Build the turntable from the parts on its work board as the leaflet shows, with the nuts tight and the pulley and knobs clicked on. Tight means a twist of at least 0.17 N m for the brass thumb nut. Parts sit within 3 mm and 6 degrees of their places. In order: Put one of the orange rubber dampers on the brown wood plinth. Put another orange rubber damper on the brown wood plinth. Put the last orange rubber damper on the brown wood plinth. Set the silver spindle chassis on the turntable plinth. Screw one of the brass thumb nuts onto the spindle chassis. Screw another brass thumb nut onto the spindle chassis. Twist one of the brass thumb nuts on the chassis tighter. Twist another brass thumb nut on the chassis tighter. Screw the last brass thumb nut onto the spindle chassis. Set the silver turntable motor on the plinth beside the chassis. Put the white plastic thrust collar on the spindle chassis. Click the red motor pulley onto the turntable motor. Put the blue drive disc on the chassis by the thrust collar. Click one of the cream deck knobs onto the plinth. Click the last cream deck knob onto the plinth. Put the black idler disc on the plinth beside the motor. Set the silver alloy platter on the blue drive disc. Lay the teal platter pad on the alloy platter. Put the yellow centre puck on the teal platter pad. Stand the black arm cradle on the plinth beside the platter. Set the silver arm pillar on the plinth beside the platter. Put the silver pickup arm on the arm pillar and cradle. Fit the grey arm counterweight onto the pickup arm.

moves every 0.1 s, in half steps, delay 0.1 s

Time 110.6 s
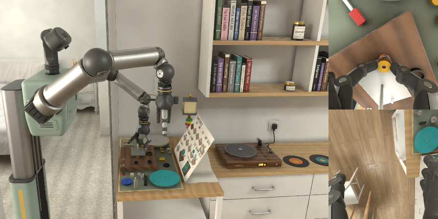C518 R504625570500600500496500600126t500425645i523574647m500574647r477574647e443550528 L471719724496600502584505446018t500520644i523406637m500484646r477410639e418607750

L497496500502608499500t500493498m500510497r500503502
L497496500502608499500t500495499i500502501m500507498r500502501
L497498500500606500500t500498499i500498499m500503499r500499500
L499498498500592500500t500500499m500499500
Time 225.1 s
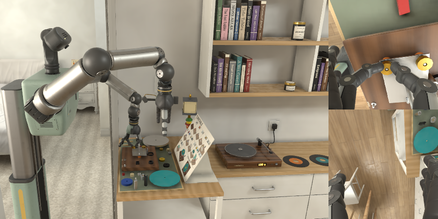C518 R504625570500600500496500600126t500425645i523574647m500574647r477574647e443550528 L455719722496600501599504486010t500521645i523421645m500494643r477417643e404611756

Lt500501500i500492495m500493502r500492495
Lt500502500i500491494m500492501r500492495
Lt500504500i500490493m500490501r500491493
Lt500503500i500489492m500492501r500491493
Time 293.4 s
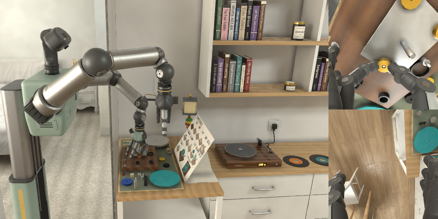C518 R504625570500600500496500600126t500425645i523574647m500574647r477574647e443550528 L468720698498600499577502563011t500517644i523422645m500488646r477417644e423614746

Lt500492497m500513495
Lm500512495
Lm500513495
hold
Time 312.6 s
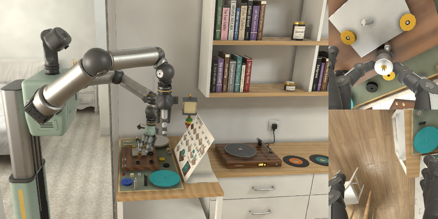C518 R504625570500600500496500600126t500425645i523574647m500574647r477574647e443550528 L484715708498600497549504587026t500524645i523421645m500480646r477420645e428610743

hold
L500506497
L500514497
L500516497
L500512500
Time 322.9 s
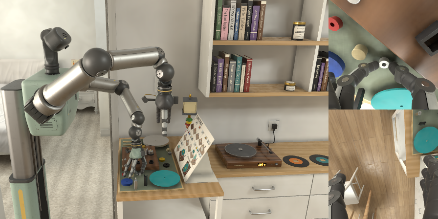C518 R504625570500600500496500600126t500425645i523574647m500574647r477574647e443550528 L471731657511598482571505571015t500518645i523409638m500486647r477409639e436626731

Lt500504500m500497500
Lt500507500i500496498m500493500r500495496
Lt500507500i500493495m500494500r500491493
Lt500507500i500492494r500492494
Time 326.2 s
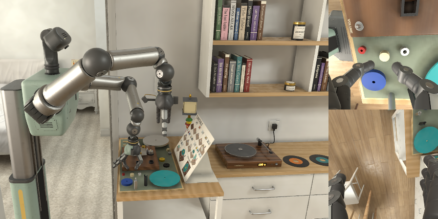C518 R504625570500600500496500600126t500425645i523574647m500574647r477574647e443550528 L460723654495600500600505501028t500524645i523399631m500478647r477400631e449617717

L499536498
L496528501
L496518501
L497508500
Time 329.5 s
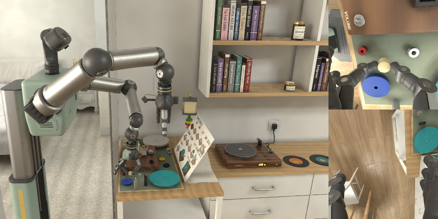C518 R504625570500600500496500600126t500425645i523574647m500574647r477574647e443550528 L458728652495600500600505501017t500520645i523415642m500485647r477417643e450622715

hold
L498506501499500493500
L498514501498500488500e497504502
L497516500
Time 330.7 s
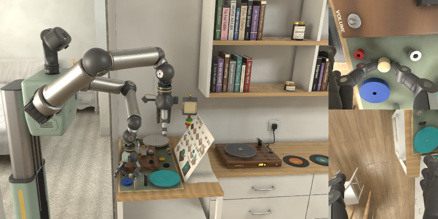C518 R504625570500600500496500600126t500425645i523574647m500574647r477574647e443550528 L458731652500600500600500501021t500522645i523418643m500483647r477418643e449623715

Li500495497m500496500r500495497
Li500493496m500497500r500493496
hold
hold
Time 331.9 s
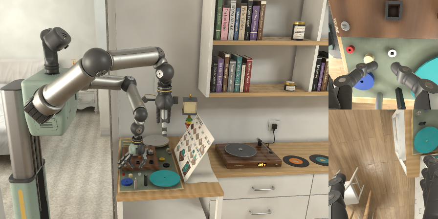C518 R504625570500600500496500600126t500425645i523574647m500574647r477574647e443550528 L468721656496600499600504508020t500522644i523399631m500484645r477404635e449616718

L505498503501498502500i500496496
Li500496496
hold
L499504498
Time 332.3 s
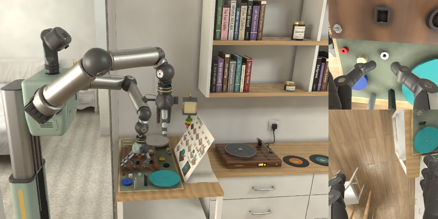C518 R504625570500600500496500600126t500425645i523574647m500574647r477574647e443550528 L471721658494600499599506510024t500522645i523401633m500480647r477399631e449616718

L499526498
L500546497i500496496
L499546498
L498534501
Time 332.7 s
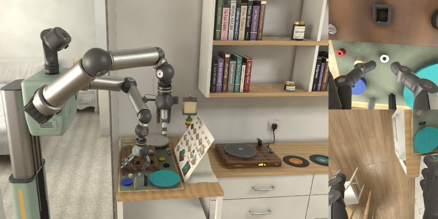C518 R504625570500600500496500600126t500425645i523574647m500574647r477574647e443550528 L471726657494600499599506510024t500522645i523402633m500480647r477398630e449619717

L498520501i500496496
L496510501
hold
Lt500501500
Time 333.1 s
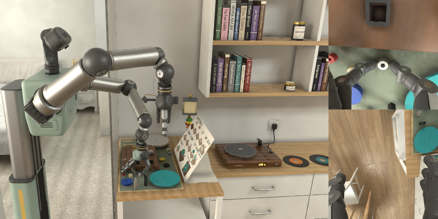C518 R504625570500600500496500600126t500425645i523574647m500574647r477574647e443550528 L471731657494600500599506510023t500521645i523402633m500480647r477398630e449622716

Li500496496
Lt500497500i500495496m500504500
Lt500496500m500505500
Lm500506500
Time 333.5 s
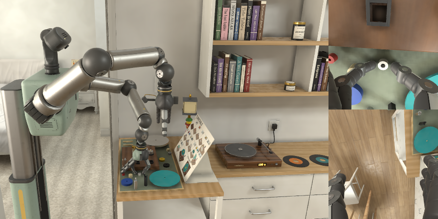C518 R504625570500600500496500600126t500425645i523574647m500574647r477574647e443550528 L471731657495600500599505510023t500522645i523402633m500481647r477398630e449622716

Lt500495500m500505500
hold
Lt500495500
Lt500497500
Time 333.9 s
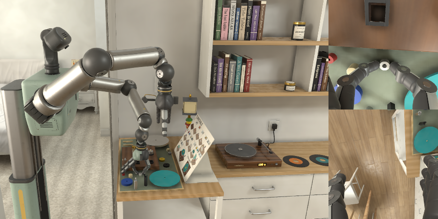C518 R504625570500600500496500600126t500425645i523574647m500574647r477574647e443550528 L472731658495600499599505510015t500520645i523398630m500487647r477398630e449622716

Lt500496499i500501500m500506498r500501501
Lt500496498i500502502r500503502
Lt500495498i500503503m500506498r500504503
Li500502502r500504503
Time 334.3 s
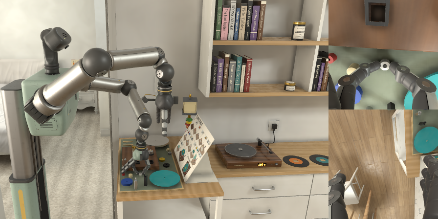C518 R504625570500600500496500600126t500425645i523574647m500574647r477574647e443550528 L472731658495600500599505510013t500520645i523401632m500488647r477399631e449622716

Lr500506505
Li500502501r500506504
L494494499
L494478499
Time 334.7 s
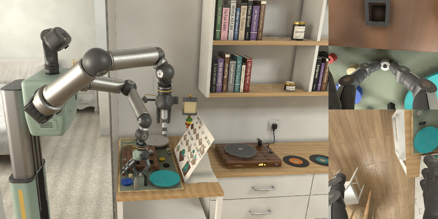C518 R504625570500600500496500600126t500425645i523574647m500574647r477574647e443550528 L471731658495600499599505510013t500520645i523404635m500489647r477406636e449622716

L499472498r500501501
hold
hold
hold
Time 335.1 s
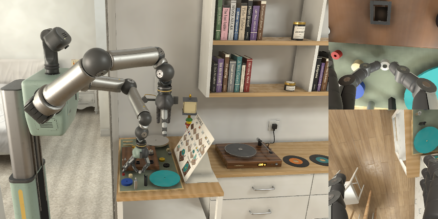C518 R504625570500600500496500600126t500425645i523574647m500574647r477574647e443550528 L471728657494600499599506510013t500519645i523408638m500488647r477408637e449620716

L500506500
L503514500e505500491
L503516500e504504492
L503510500t500497499i500496497m500504499e502506493
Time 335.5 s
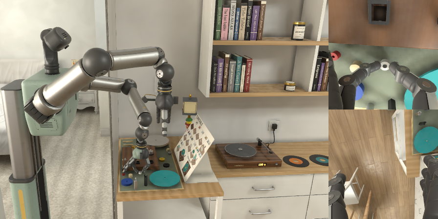C518 R504625570500600500496500600126t500425645i523574647m500574647r477574647e443550528 L471729657494600499599506510013t500519645i523409638m500488647r477409638e450620716

L500506500t500499500i500499499m500501500
Lt500501500i500499500m500499500
hold
Lt500501500i500499499
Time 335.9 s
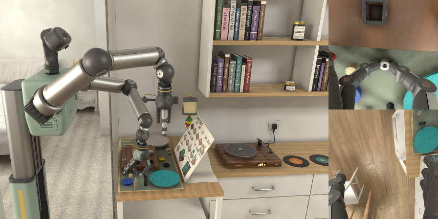C518 R504625570500600500496500600126t500425645i523574647m500574647r477574647e443550528 L472731657494600499599506510014t500519645i523410639m500487647r477409638e450621715

Lt500502500m500499500
Lt500504500m500497500
Lt500507500i500497498m500493500r500496497
Lt500507500i500492494m500493500r500493495
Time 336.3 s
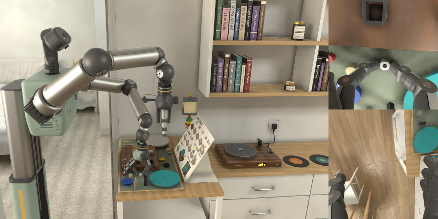C518 R504625570500600500496500600126t500425645i523574647m500574647r477574647e443550528 L472731657494600499599506510017t500521645i523409638m500486647r477409638e450621715

Lt500506500i500491493r500491493
L500496500i500493494r500493494
L499478498i500495496r500495496
L499458498t500499500
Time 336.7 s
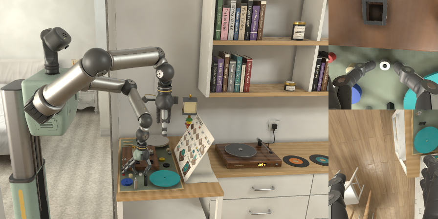C518 R504625570500600500496500600126t500425645i523574647m500574647r477574647e443550528 L472731657494600499599506510030t500527645i523401632m500479647r477401632e450621715

L497452500t500497500i500498498
L497454500t500495500
L496472501
Lt500497500
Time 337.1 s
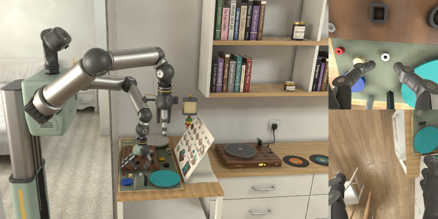C518 R504625570500600500496500600126t500425645i523574647m500574647r477574647e443550528 L472722657494600499599506510029t500526645i523398630m500479647r477398629e450616717

hold
hold
L500496500t500499500m500501499
L503494500
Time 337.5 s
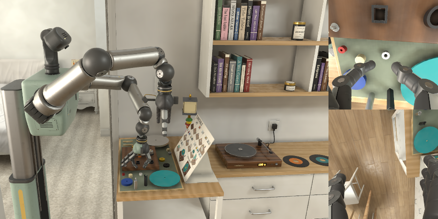C518 R504625570500600500496500600126t500425645i523574647m500574647r477574647e443550528 L472721657494600499599506510026t500523645i523398629m500479647r477398629e450615717

hold
hold
hold
L498516501
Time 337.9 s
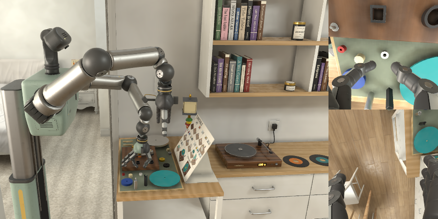C518 R504625570500600500496500600126t500425645i523574647m500574647r477574647e443550528 L473720657494600499599506510024t500522645i523398629m500480646r477398629e450615717

L497534502
L494542502
L497538502
L498528501
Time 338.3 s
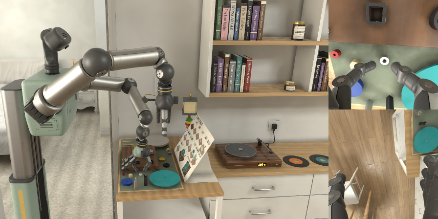C518 R504625570500600500496500600126t500425645i523574647m500574647r477574647e443550528 L472727658494600500599506510024t500522645i523398629m500480646r477398629e450619716

L500518497
L499510498
L497504500
L497502500
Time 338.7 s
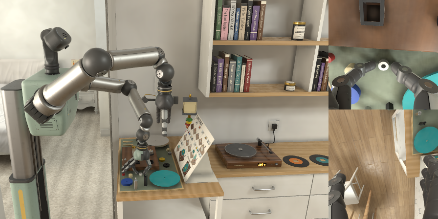C518 R504625570500600500496500600126t500425645i523574647m500574647r477574647e443550528 L473731658494600500599506510024t500522645i523398629m500480646r477398629e450621715

hold
Lt500499500m500501500
Lt500496500m500504500
hold
Lt500496500m500504500
Lt500495500m500504500
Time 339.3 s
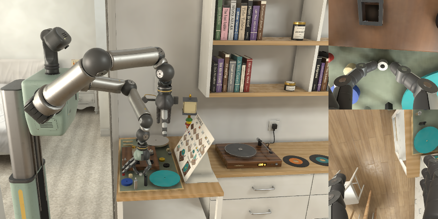C518 R504625570500600500496500600126t500425645i523574647m500574647r477574647e443550528 L473731658495600500599505510019t500520645i523398629m500483646r477398629e450621715

Lm500504500
Lt500495500
Lt500497499m500502499
Lt500496498i500504504m500504498r500502502
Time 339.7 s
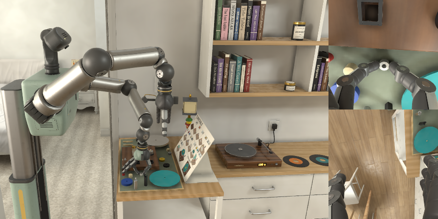C518 R504625570500600500496500600126t500425645i523574647m500574647r477574647e443550528 L473731658495600500599505510014t500519645i523398629m500486647r477398629e450621715

Lt500495498i500506505m500505498r500504503
Li500506505m500504499r500505504
Lt500496499
Li500505503r500505504
L494498499i500505503r500506504
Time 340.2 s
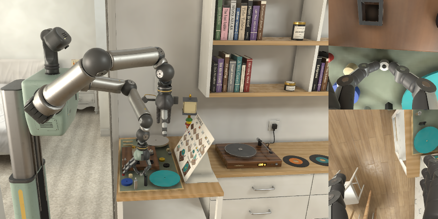C518 R504625570500600500496500600126t500425645i523574647m500574647r477574647e443550528 L473731658495600500599505510013t500518645i523403634m500487646r477402633e450621715

L494486499
L497474500
L497476500
L497490500i500501501m500505498r500501501
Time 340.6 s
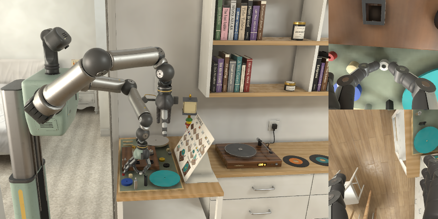C518 R504625570500600500496500600126t500425645i523574647m500574647r477574647e443550528 L473729658494600499599506510013t500517645i523408637m500487646r477408637e450620716

hold
hold
L497474500
L496448501e502466509
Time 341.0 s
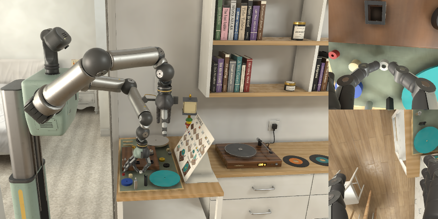C518 R504625570500600500496500600126t500425645i523574647m500574647r477574647e443550528 L472728658494600499599506510012t500517645i523409638m500487646r477409638e450620716

L496418508
L497398518
L496404549500492500500e478428546
L492424580500482500500e460430565
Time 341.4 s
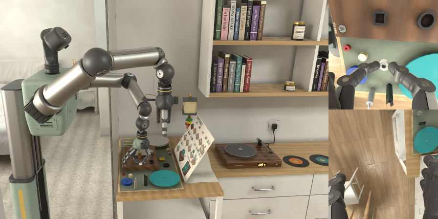C518 R504625570500600500496500600126t500425645i523574647m500574647r477574647e443549528 L472712659495600499599505510012t500517645i523409638m500487646r477409638e448610721

L488460604500472500500
L487488615500468500500
L484500621501468502500
L482500619501468502500
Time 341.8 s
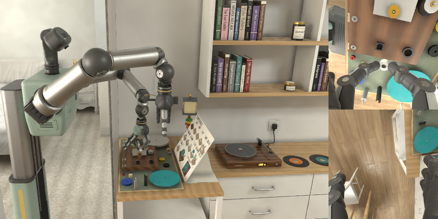C518 R504625570500600500496500600126t500425645i523574647m500574647r477574647e443550528 L470702680495600498596505528012t500517645i523409638m500487646r477409638e436601737

L481500605500470500500
L480500590500476500500
L484500569500486500500e457496529
L489498550501492502500
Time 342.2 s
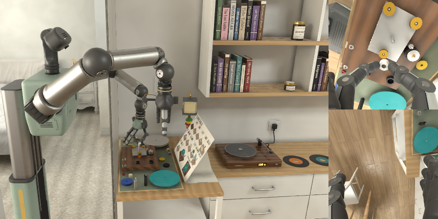C518 R504625570500600500496500600126t500425645i523574647m500574647r477574647e443550528 L467702703495600497588506548012t500517645i523409638m500487646r477409638e419602750

L496496527
L498498507502500499500
hold
hold
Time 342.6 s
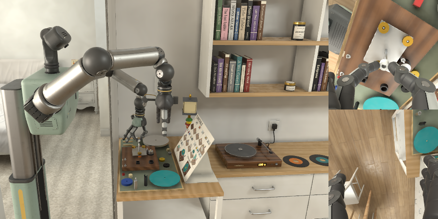C518 R504625570500600500497500600126t500425645i523574647m500574647r477574647e443549527 L466702711495600497586506551012t500517645i523409638m500487646r477409638e414601752

L498498497
hold
L498498497
L499498496
hold
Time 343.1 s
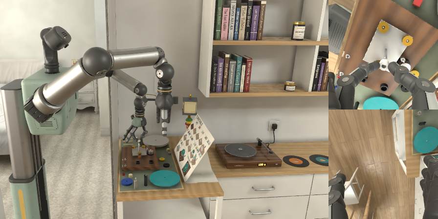C518 R504625570500600500496500600126t500425645i523574647m500574647r477574647e443549527 L466702710496600497586505551012t500517645i523409638m500487646r477409638e414601752

hold
hold
L497504500498500504500
L498510504496500508500
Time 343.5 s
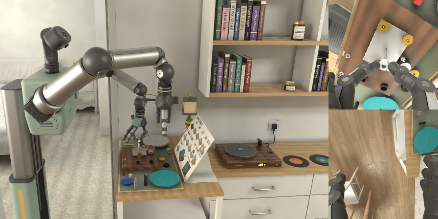C518 R504625570500600500496500600126t500425645i523574647m500574647r477574647e443549527 L466702710495600497586506551012t500517645i523409638m500487646r477409638e415601752

L500514503495500509500
L501512502493500508500
L502510499497500505500
L499506498498500504500
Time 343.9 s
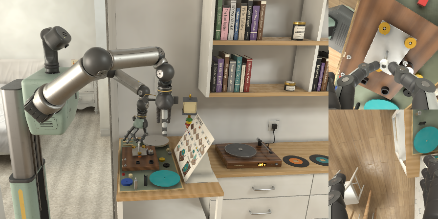C518 R504625570500600500496500600126t500425645i523574647m500574647r477574647e443549527 L466705711489599493585513550012t500517645i523409638m500487646r477409638e417602751

L499502498
L498502497
L498502497
hold
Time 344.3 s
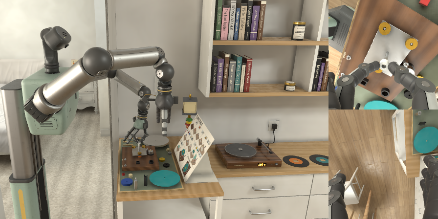C518 R504625570500600500496500600126t500425645i523574647m500574647r477574647e443549527 L466707711487599492585515550012t500517645i523409638m500487646r477409638e418603750

L499500498
L499502498
L499502498
L499502498
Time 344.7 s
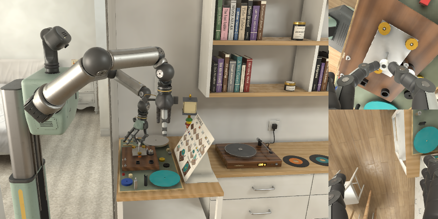C518 R504625570500600500496500600126t500425645i523574647m500574647r477574647e443549527 L466707711487599492585515550012t500517645i523409638m500487646r477409638e418603750

hold
hold
Lt500501501i500488491m500497502r500488491
Lm500497502
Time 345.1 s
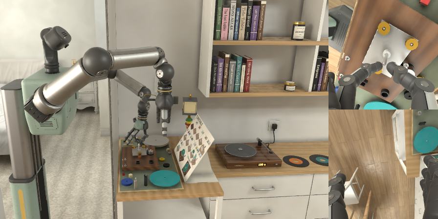C518 R504625570500600500496500600126t500425645i523574647m500574647r477574647e443549527 L466708711487599492585515550006t500515644i523409638m500491645r477409638e419603750

Lt500499500i500492494m500500501r500492494
Lt500501500i500498498m500499500r500498498
Lt500504500i500499499m500495500r500499499
Lt500506500m500491500r500498498
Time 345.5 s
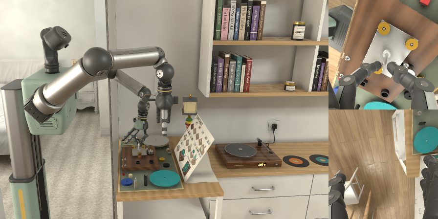C518 R504625570500600500496500600126t500425645i523574647m500574647r477574647e443549527 L466708711487599492585515550008t500516645i523399630m500489646r477399631e419603750

hold
hold
hold
hold
hold
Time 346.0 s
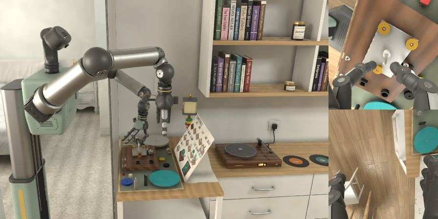C518 R504625570500600500496500600126t500425645i523574647m500574647r477574647e443549527 L466708711487599492585515550022t500521645i523398629m500481646r477399631e419603750

hold
L493480488t500499500m500502500r500498498
L486464470500504500500t500497499i500504503m500504499r500501500
L479472432500512497500t500499500i500500499m500501500r500498498
L470490401502522496500t500500501i500499499m500499501r500496496
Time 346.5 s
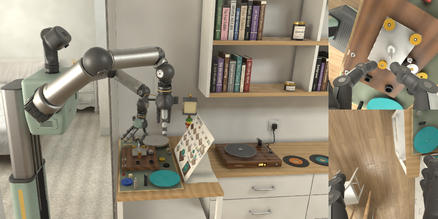C518 R504625570500600500496500600126t500425645i523574647m500574647r477574647e443549527 L465703707488599493586514549019t500520644i523400631m500483646r477401633e418602750

L460498386502530496500t500501501m500498501r500497498e551502467
L454496385501534494500r500497498e558500461
L456498387501536494500r500497497e565502450
L458502387501536494500
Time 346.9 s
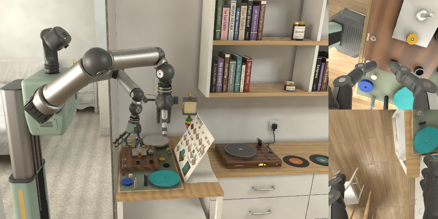C518 R504625570500600500497500600126t500425645i523574647m500574647r477574647e443549528 L456703683490599496595510528021t500521645i523397629m500481647r477399631e427602744

L464516388501534494500r500497498
L469532397502530496500
L474552423502522496500r500498498
L481566454500512497500
